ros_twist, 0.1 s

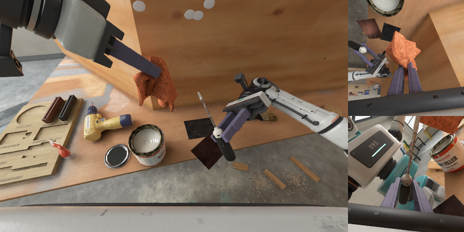R 306 -134 1070, -72 69 -9, 42 34 -84, 32. L 403 51 1218, 47 -53 -70, 74 67 0, 10. Base. Head 0 51. Camera 146 0 1365, 62 0 -78, 0 -100 0

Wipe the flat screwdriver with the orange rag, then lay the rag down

right_twist: {linear: {x: -0.010, y: 0.034, z: -0.011}, angular: {x: 0.77, y: 0.41, z: -0.21}}
right_gripper: {position: 0.000}
left_twist: {linear: {x: -0.006, y: -0.104, z: -0.045}, angular: {x: 0.00, y: 0.00, z: 0.00}}
left_gripper: {position: 0.006}
cmd_vel: {linear: {x: 0.000, y: 0.000}, angular: {z: 0.00}}
head: {pan: 0.00, tilt: 0.00}
